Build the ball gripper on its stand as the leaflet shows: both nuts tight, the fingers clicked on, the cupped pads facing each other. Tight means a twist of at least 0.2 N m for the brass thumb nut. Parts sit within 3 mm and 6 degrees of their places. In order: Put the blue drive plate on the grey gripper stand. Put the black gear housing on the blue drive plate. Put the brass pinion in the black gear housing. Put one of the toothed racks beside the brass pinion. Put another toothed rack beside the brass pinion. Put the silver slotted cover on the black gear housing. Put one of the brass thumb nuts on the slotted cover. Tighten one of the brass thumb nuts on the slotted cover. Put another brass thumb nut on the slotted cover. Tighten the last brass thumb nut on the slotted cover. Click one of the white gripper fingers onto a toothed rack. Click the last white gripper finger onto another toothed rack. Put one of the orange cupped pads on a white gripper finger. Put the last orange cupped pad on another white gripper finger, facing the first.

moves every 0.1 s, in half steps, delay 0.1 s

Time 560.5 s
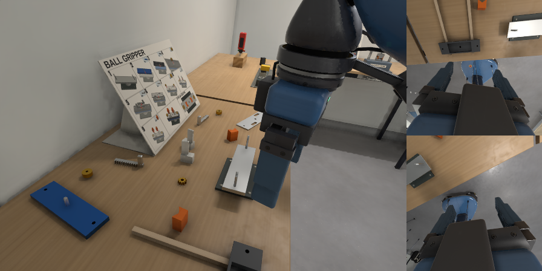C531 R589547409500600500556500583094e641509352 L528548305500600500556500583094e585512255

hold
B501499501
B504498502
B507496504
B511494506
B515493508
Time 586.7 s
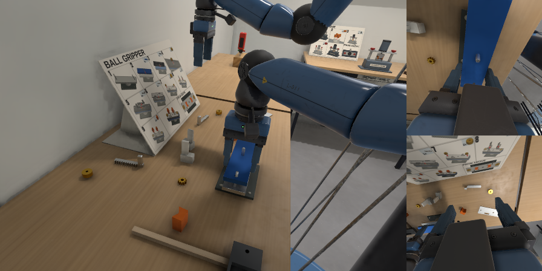C531 R504547452500600500531500595094e570509412 L528586358499600495595500468056e568517292

L500510500
L502508499
L502508499
L502508499
L500506500
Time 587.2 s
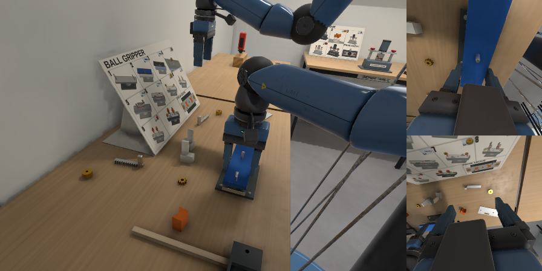C531 R504547452500600500531500595094e570509412 L528589358499600495595500468056e568517292

L500504500
L500504500
L502504499
L502504499
L502504499
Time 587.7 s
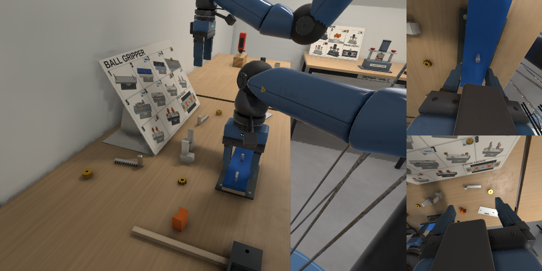C531 R504547452500600500531500595094e570509412 L528591358498600495595500468056e568517292

L502506499
L500498500502500499500
hold
hold
hold
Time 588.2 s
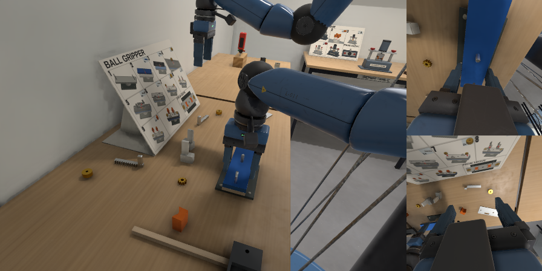C531 R504547452500600500531500595094e570509412 L528591358498600495595500468056e568517292

hold
hold
L500500500502500499514
hold
L502500499
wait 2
L500498500
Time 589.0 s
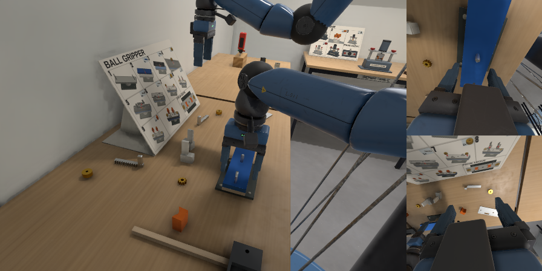C531 R504547452500600500531500595094e570509412 L528591357498600495595500468070e568517292

hold
hold
L500496500
L500490500502500499506
L500480500
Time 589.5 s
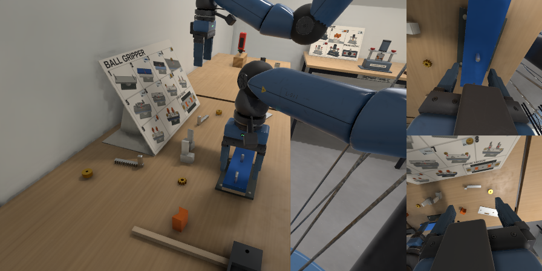C531 R504547452500600500531500595094e570509412 L528590358499600496595500468070e568517292

L499472498502500499509
L499462498
L501456497503498498510
L501454497
L499454496503500501500
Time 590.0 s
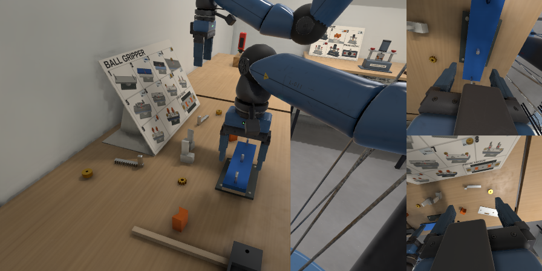C531 R504547452500600500531500595094e570509412 L528580357500600498595499468080e570517290

L499460496
L501468497502500499500
L501478497
L502488499
hold
